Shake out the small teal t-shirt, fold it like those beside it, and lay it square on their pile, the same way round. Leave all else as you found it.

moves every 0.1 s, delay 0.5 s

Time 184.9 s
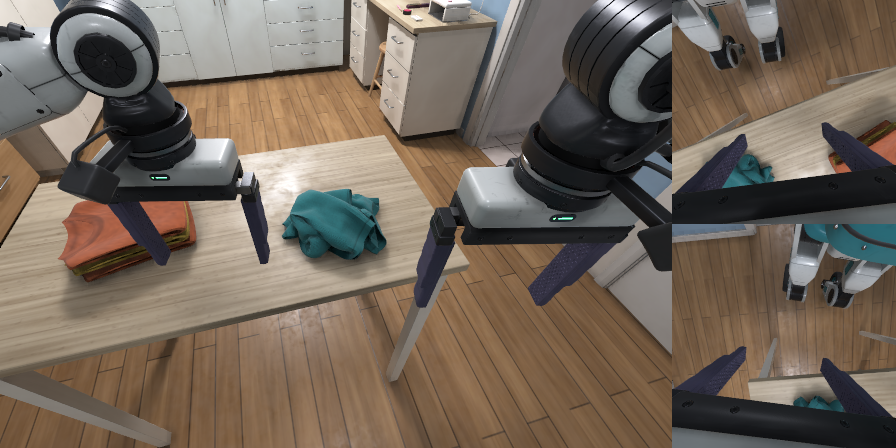C548 R544584294499600500400499499128e613547284 L461589313499600500400499497128e393540282 E499548

hold
B504500503
B515500510
B530501520
B544501529
B553501535
B558502538
L499500500 B558502538
B554502536
B546502531
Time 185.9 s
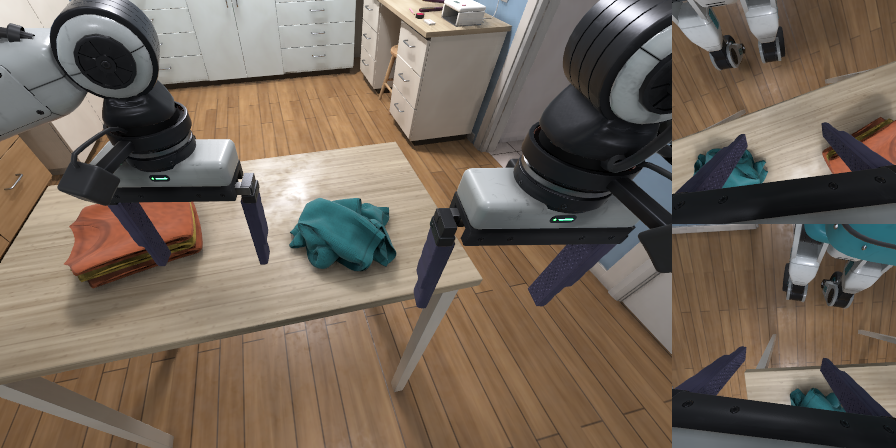C548 R544584295499600501400499499128e612547284 L461589313499600500400499497128e393540283 E499548

B535501524
B521500514
L501499499
hold
L501499498
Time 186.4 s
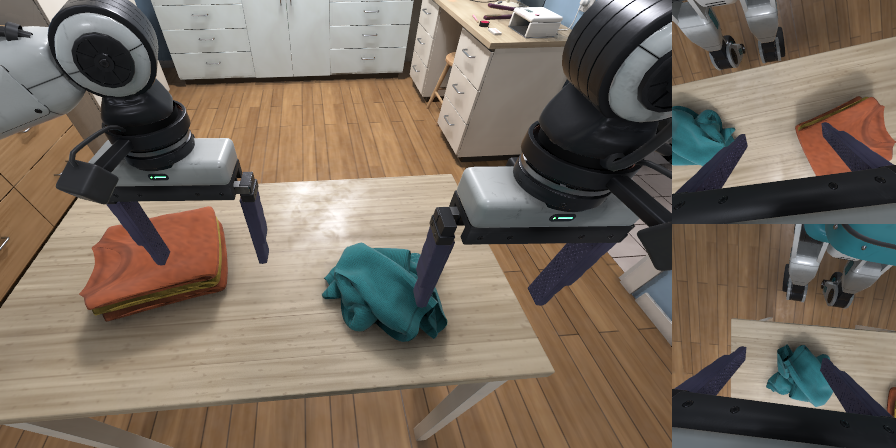C548 R544585294499600500400499499128e613547279 L460589313500600499400500497128e394540280 E499548

hold
hold
hold
hold
R500499500 L500499500
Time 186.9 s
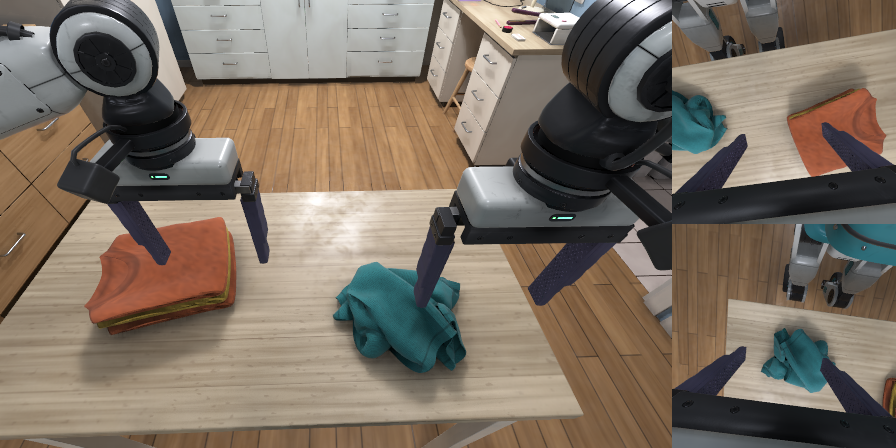C548 R544584294499600500400499499128e612547284 L461589313500600500400499497128e393540283 E499548

R500494500e500494500 L500494500e500494500
R500485500e500485500 L500485500e500485500
R500478500e500479500 L500478500e500479500
R500475500e499476501 L500475500e500477500
R500476500e499478501 L500476500e501478500
R500478500e500479500 L500478500e500479500
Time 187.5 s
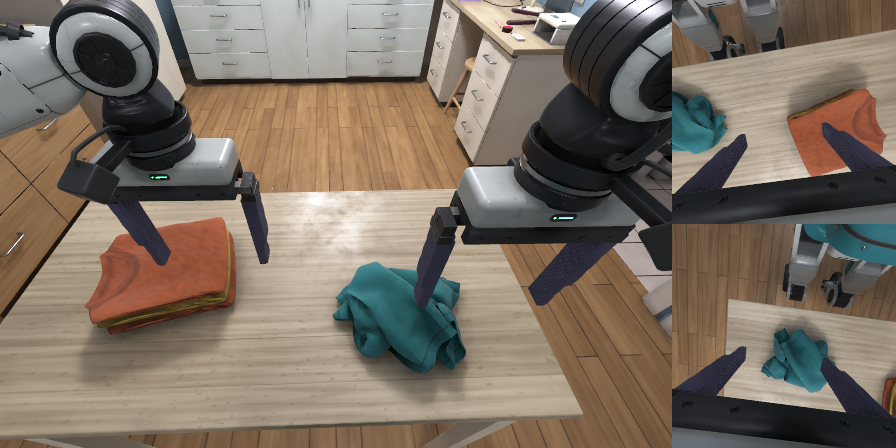C548 R544584294499600500400499499128e613547284 L461589313499600499400499497128e393540282 E499548

R500481500e501479499 L500481500e500479500
R500487500e501483499 L500487500e499483499
hold
R500499500 L500499500
hold
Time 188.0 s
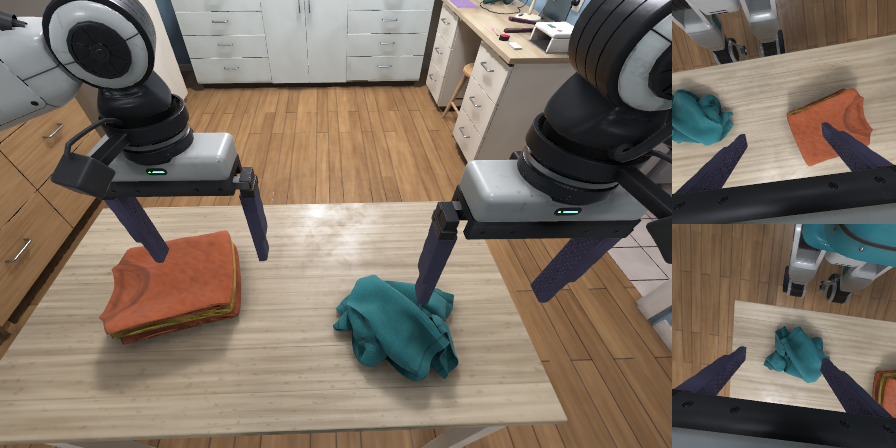C548 R544583295499600500400499499128e612547284 L461588313499600500400499497128e393541282 E499548

hold
hold
R502511501501499501487e509500492
R504522503502498502464e517499485
R507531503503497503500e521500479
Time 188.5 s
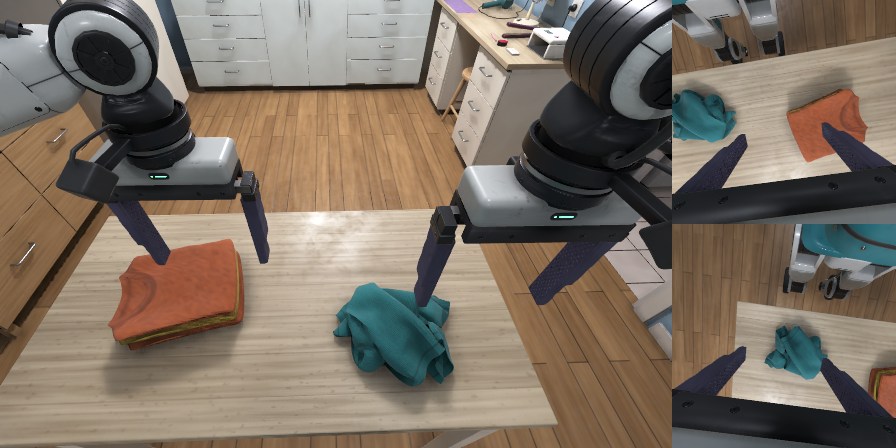C548 R544584294499600500400499499128e613546284 L461589313499600500400499497128e393540282 E499548

R508535504504497504460e523504475
R507535504504497505472e521508474
R506533503504496505477
R507529502506495506500
R508526501508494508487
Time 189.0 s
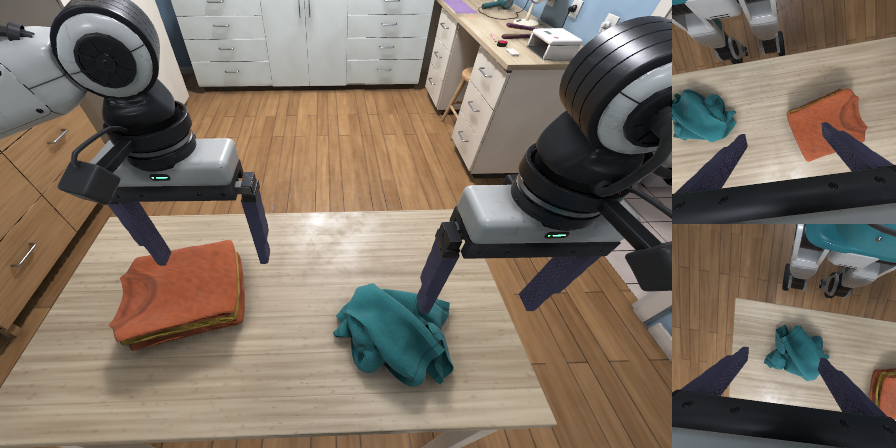C548 R545589295498600502400498498120e616547281 L461589313500600500400500497128e393540282 E499548

R508524500508493509500
R507521500508492509486
R505517500509492508500
R503515500509493508500
R500514499508493509500
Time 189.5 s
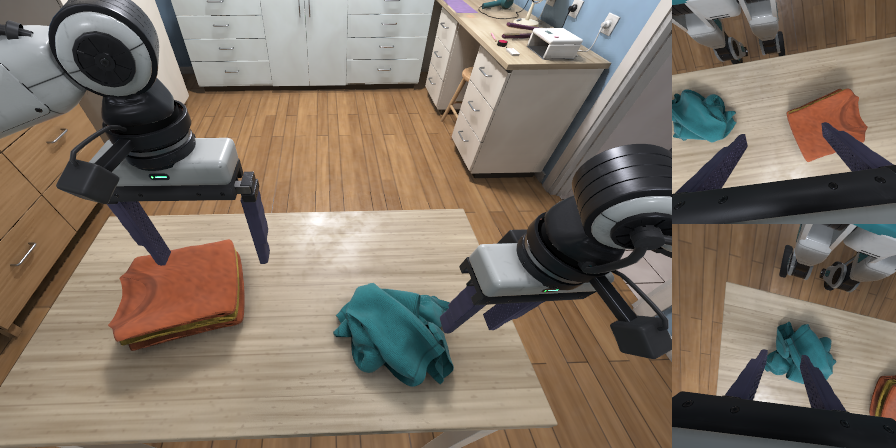C548 R550609297486599511401488489046e627551266 L461589313500600500400500497128e393540282 E499548

R497512497508493509500
R496511495508493509500
R496510493508493509496
R495509492508493509500
R493507491508493508495
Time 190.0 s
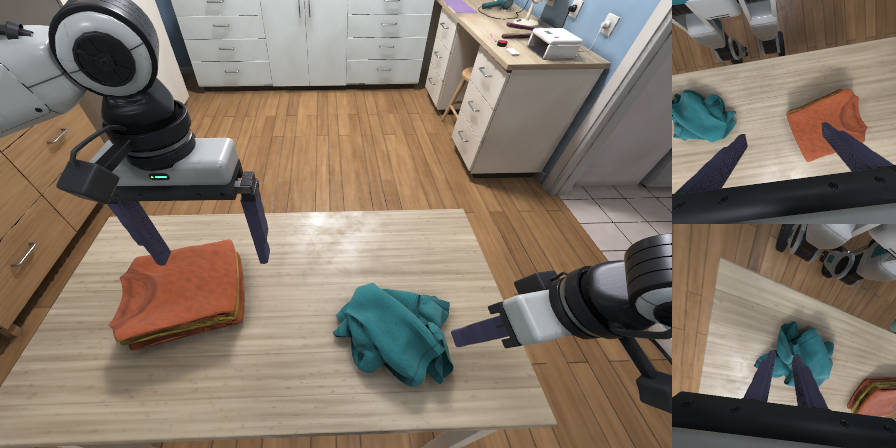C548 R552620297468592522407475472030e637548245 L461589313500600500400500497128e393540282 E499548

R493505491508494508500
R494504492507495507500
R496503493505496505500
R496502495504497504500
R497501497502498502500
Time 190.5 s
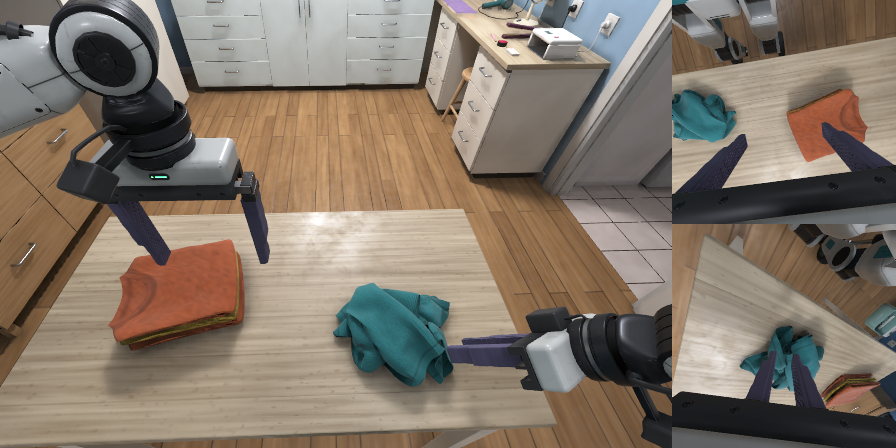C548 R550625294450581530417466455025e640542233 L461589313500600500400499497128e393540282 E499548

hold
hold
R498504500
R496509500
R495511502499500501500
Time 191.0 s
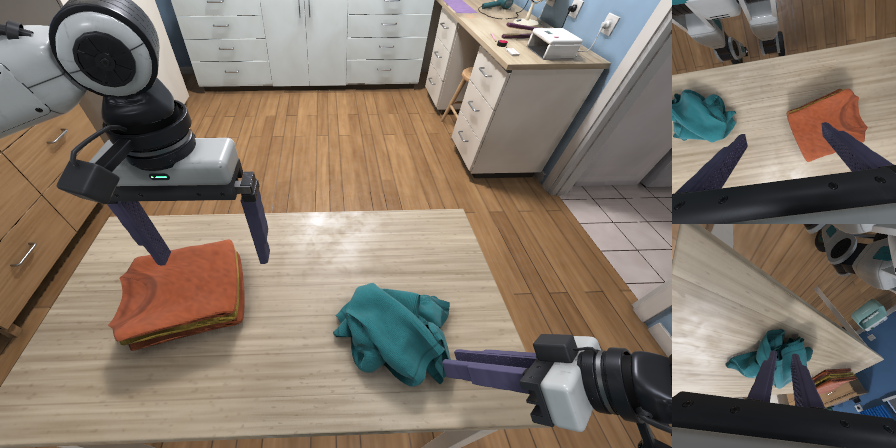C548 R547627290440572534425463445025e640540229 L461589313499600500400499497128e393540282 E499548

R494510504
R492507506
R492503508
R493501509
R494500509
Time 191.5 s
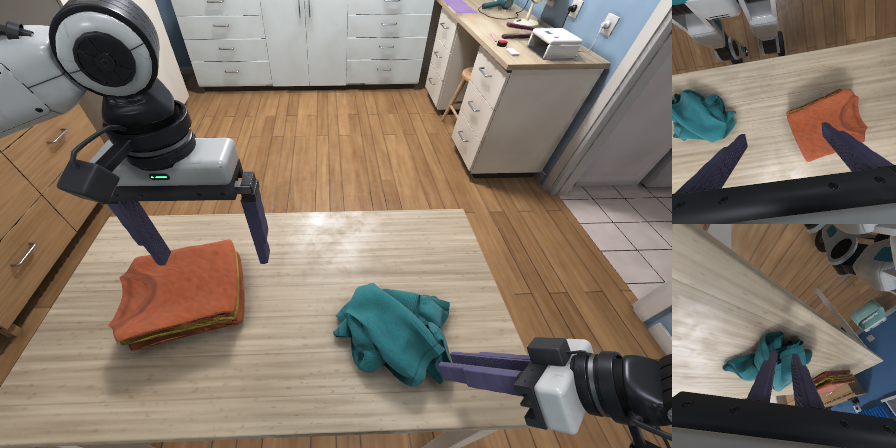C548 R546629290439572533426463444025e640541230 L461589313499600500400499497128e393540282 E499548

R494499508
R496499507
R498499504
hold
hold
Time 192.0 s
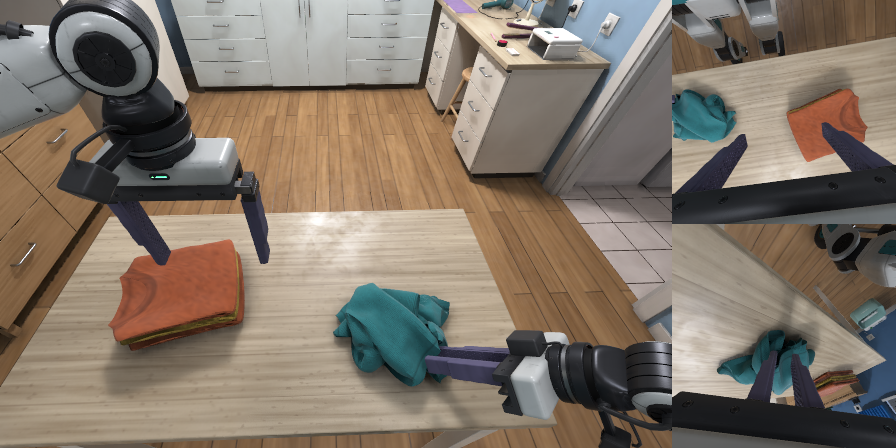C548 R542632293439572533426462445025e639547235 L461589313499600500400499497128e393540282 E499548

R500500500
R500501500500500500486
R499502500
R498502501
hold
R500501500
R500500500500500500490
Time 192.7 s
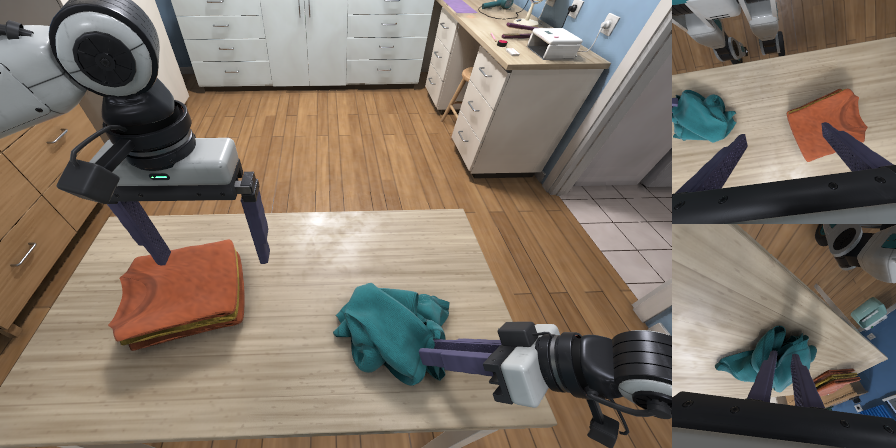C548 R540632296439572533426462445025e638550238 L461589313499600500400499497128e393540282 E499548

R500500500
R500500500
hold
hold
hold
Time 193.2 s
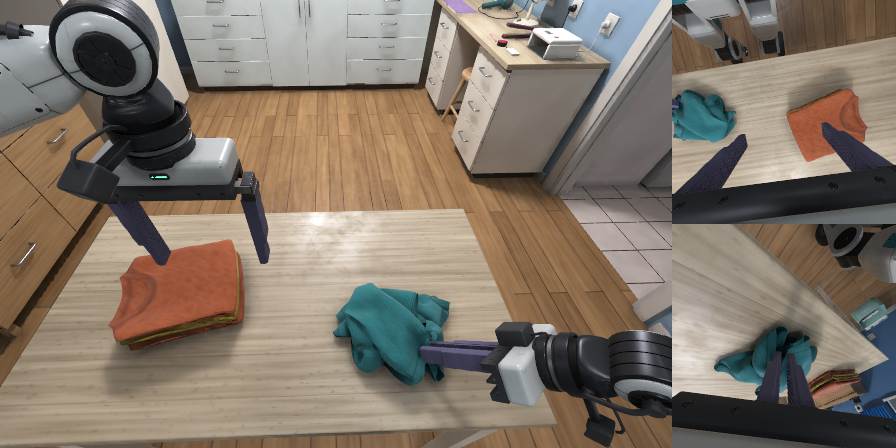C548 R540632296439572533426462445011e638550238 L461589313499600500400499497128e393540282 E499548

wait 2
R498489504
R495477508
R493469512
R491464516
R488462519
R485463521
R484464521
R485464520e493501523
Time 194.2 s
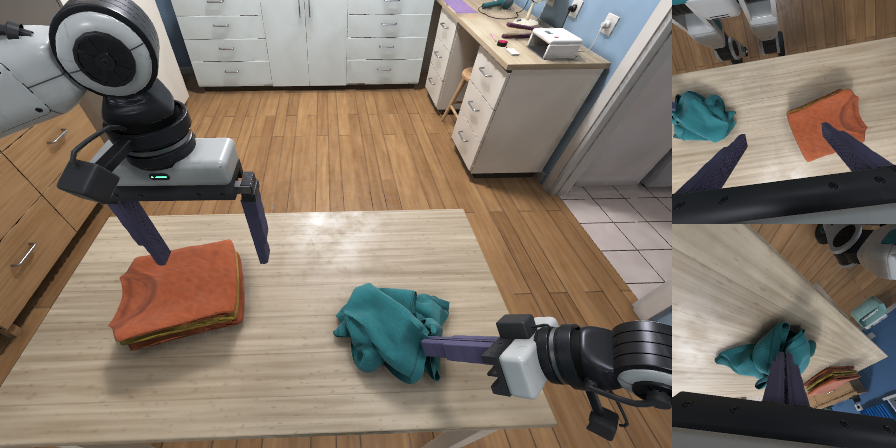C548 R539628298439572533426462445002e638549238 L461589313499600500400499497128e393540282 E499548

R487463520e492497524
R489463520e492497523
R490462519501500500500e492496522
R490461517502500500500e493493520
R492459516504500500500
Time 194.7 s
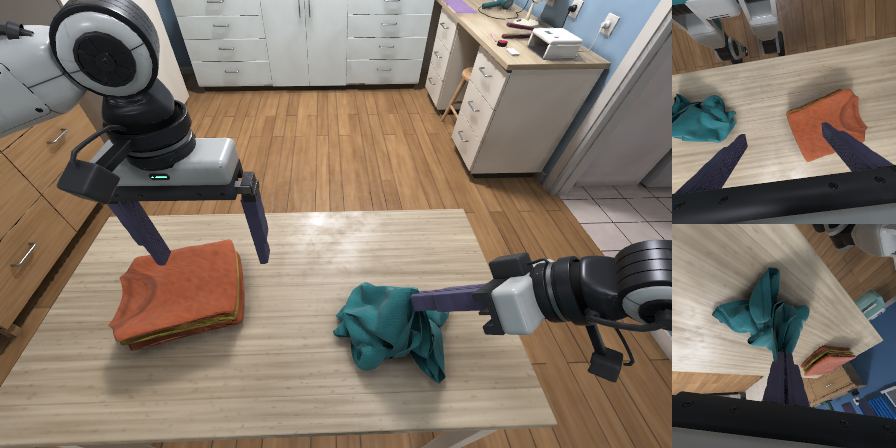C548 R532608308439572533426462445002e636550246 L461589313499600500400499497128e393540282 E499548

R493458516505500500500
R492458516505500501500
R492458516505500501500
R493457515505500500500
R494457514505500500500
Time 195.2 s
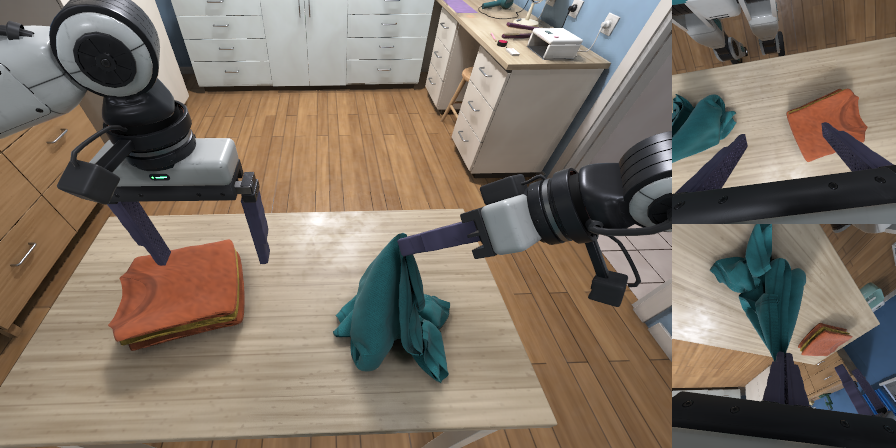C548 R526587318439572534426463444002e632547259 L461589313499600500400499497128e393540282 E499548

R494456512504500500500
R494455510505500500500
R496455507505500500500
R497455505505500500500e491478509
R497455504505500500500
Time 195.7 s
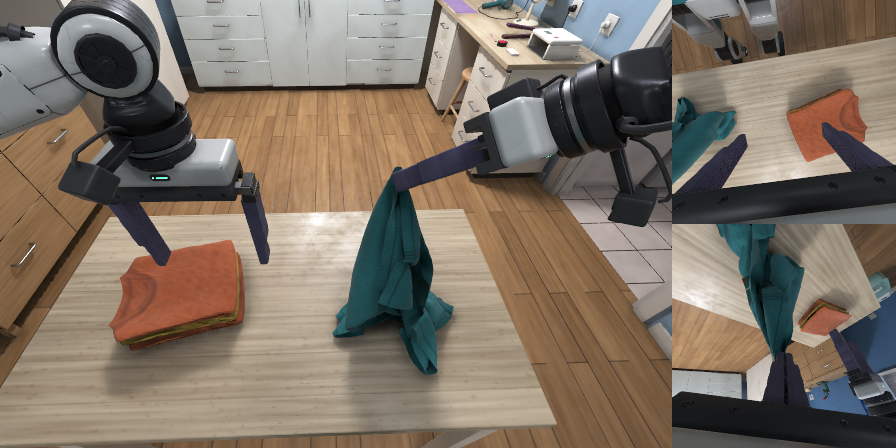C548 R522564327439568540426468441002e626542269 L461589313499600500400499497128e393540282 E499548

R497456503505500500500
R498456502505500500500
R498456501505500500500
R497458501504500500500
R497462501504500500500
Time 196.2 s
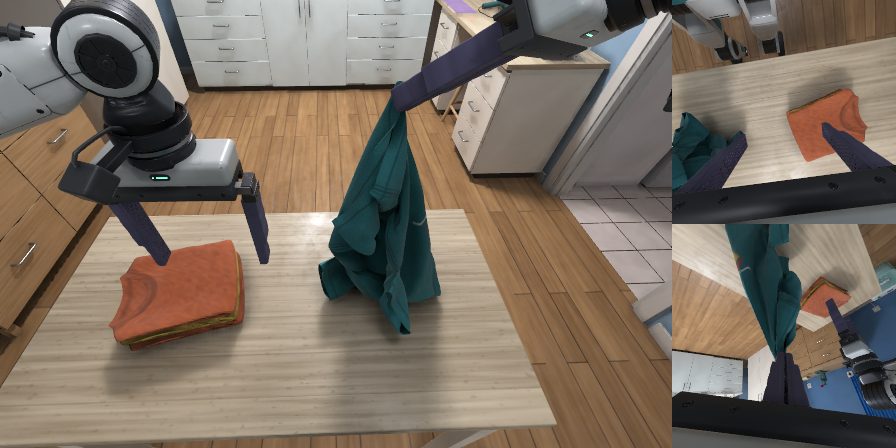C548 R519539332439565545426473438002e620532277 L461589313499600500400499497128e393540282 E499548

R499471501503500500500
R500480501503500500500
R500490500
R500497500
hold
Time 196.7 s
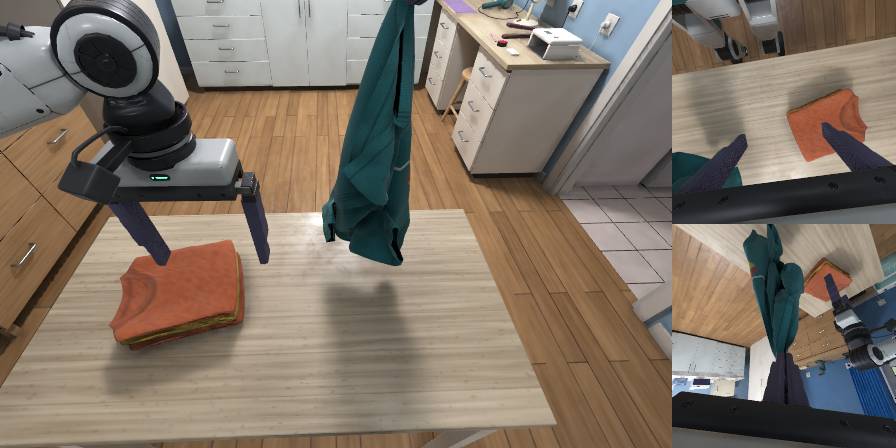C548 R518515333439561550426479436002e614521281 L461589313499600500400499497128e393540282 E499548

hold
hold
hold
hold
hold
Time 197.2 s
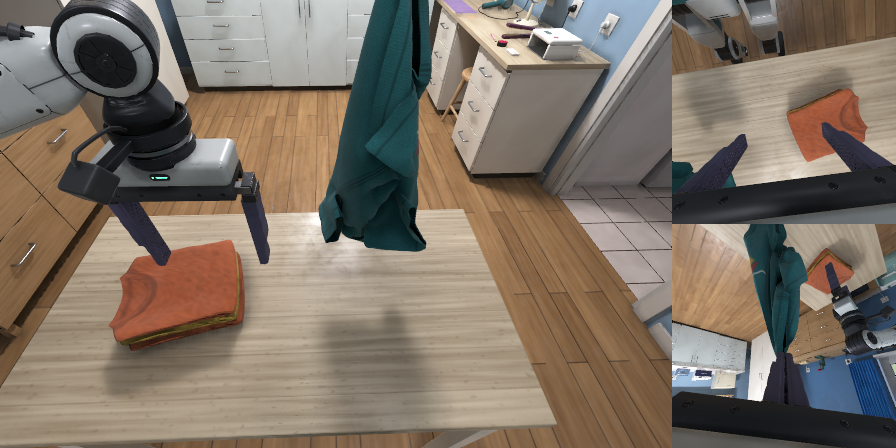C548 R517506333439560553426481436002e611516282 L461589313499600500400499497128e393540282 E499548

hold
hold
hold
hold
hold
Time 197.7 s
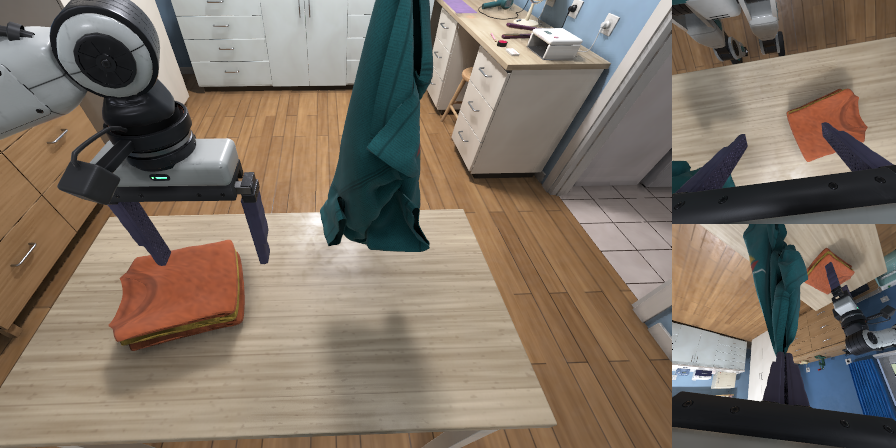C548 R517506333439559553426481436002e611517282 L461589313499600500400499497128e393540282 E499548

hold
hold
E499498
E494482
E485455
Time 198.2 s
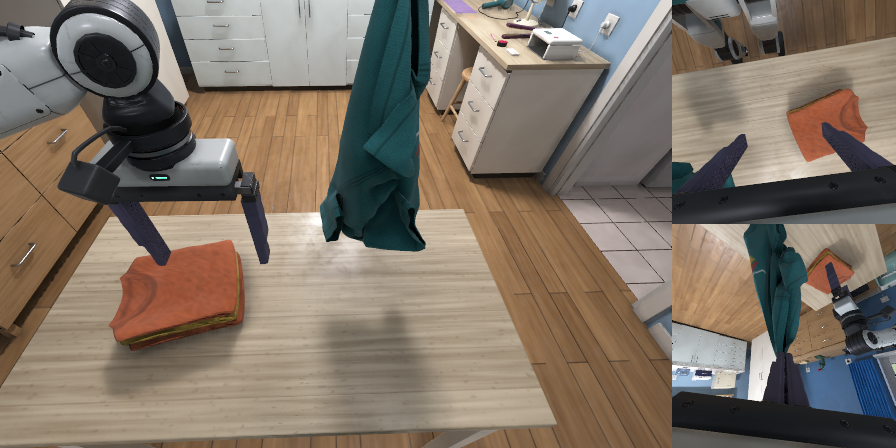C548 R517506333439559553426481436002e611517282 L461589313499600500400499497128e393540282 E499548

E477431
E474424
E480440
hold
hold
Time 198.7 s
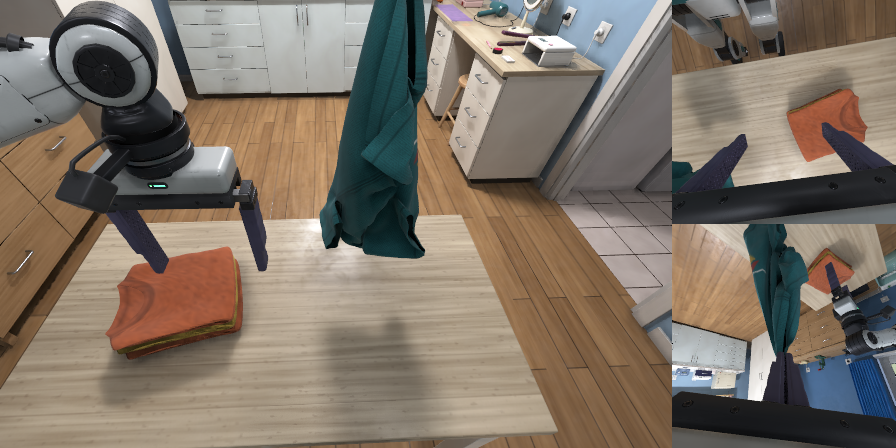C546 R516506333439559552427481435002e610517283 L460590312499600500400499496128e392541280 E498545

hold
hold
hold
hold
hold
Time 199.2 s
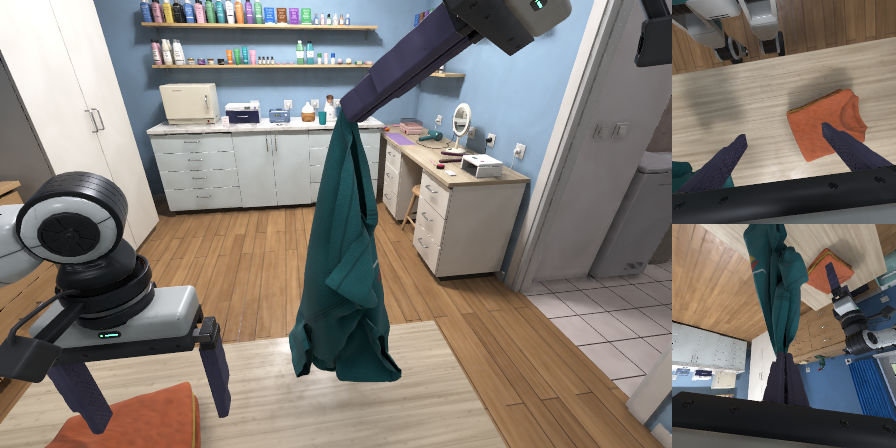C529 R505514331434559545434481427002e604524292 L451597305500600500401499486128e388548267 E492528

hold
hold
hold
hold
hold
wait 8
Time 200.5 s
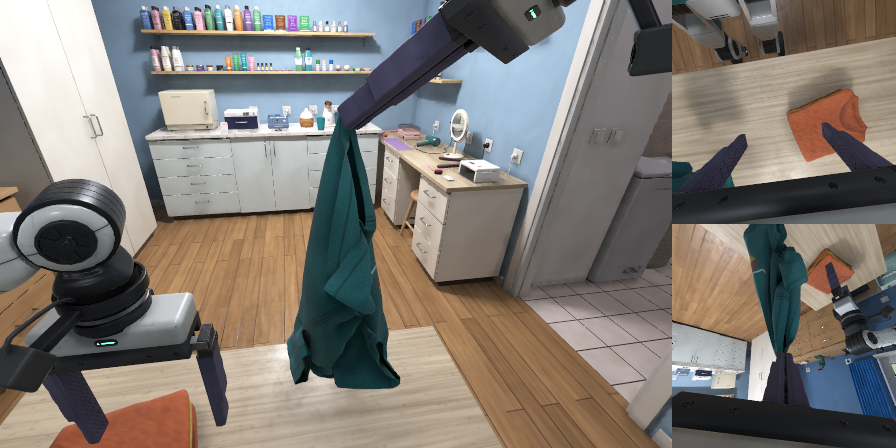C528 R505514331433559545434481427002e604525292 L451598305500600500401499485128e388548266 E492527

hold
hold
hold
hold
hold
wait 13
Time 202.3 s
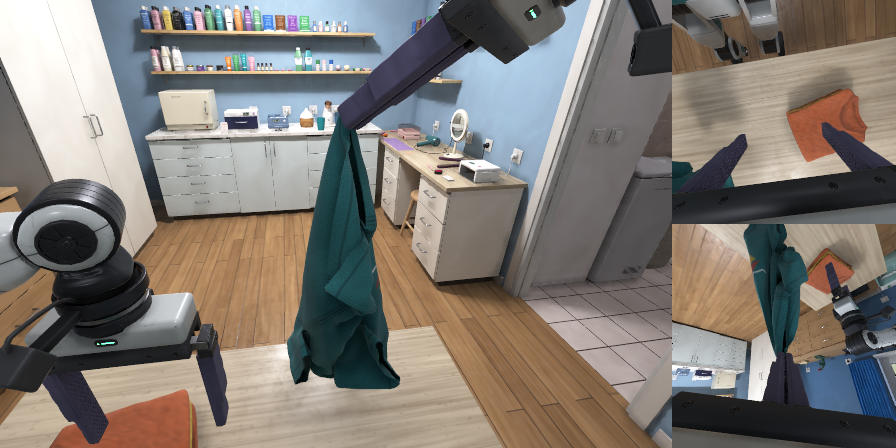C528 R505514331433559545434481427002e604525292 L451598305500600500401499485128e388548266 E492527

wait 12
L502498502503503498495
L504496503507506497487
L506494504509508496500
L508492506511510494482
L509490506512511493500
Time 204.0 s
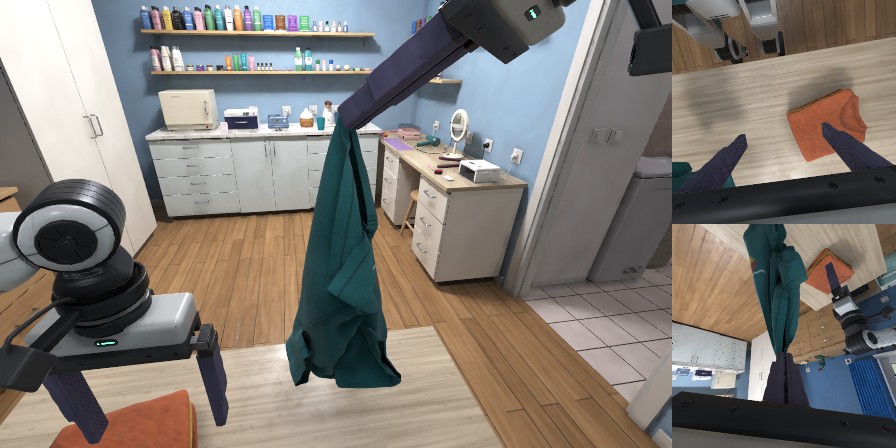C528 R505514331433559545434481427002e604525292 L451598305500600500401499485128e388548266 E492527

L508489505512510494492
L509489505512510494500
L510489504512511494492
L510488504512511494500
L510488504512511493492
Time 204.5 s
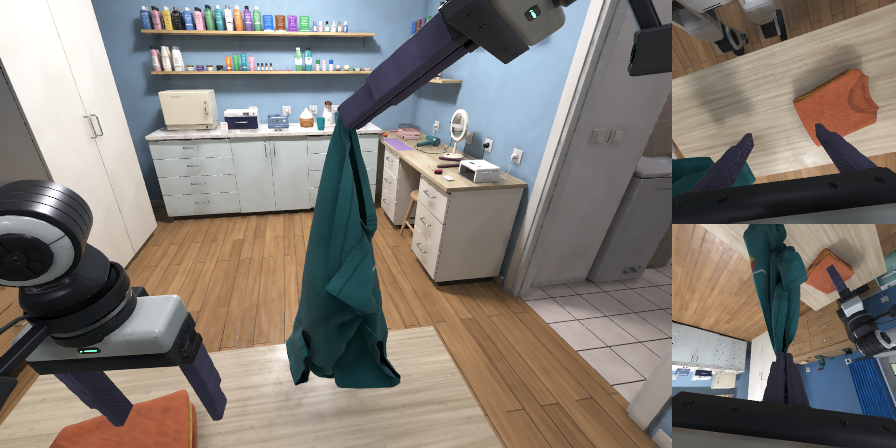C528 R505514331433559545434481427002e604525292 L454594307508599515400508500106e384549263 E492527

L511487504512510493500
L511486504512510494491
L512485504512511494500
L512485503512511493494
L512485502512511493500
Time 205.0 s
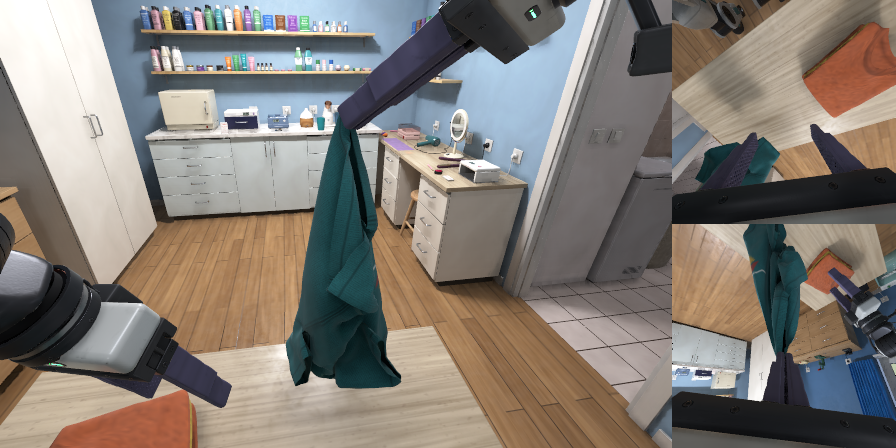C528 R505514331433559545434481427002e604525292 L459588309524591533404517523082e378550255 E492527

L512485503512511494494
L513485503512510494500
L514483503512510493494
L514482502512511493500
L515481502512511494494
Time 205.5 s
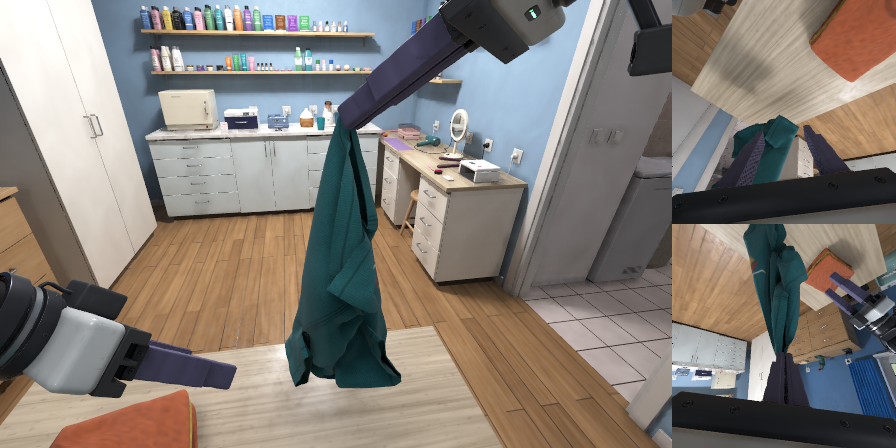C528 R505514331433559545434481427002e604525292 L466580311543578546414520546067e374552246 E492527

L516481501512510494500
L517480501512510493494
L517480500512511493500
L517480500512511494495
L516480500511510494500
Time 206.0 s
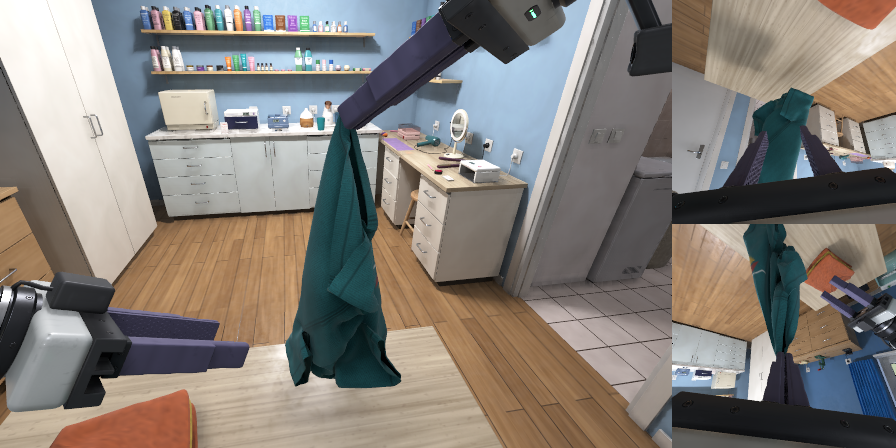C528 R505514331433559545434481427002e604525292 L473570312561560552428516567049e371554239 E492527

L514482500510509495500
L511487499508507496500
L508491499505504497500
L504495499502502498500
L501498500501501499503
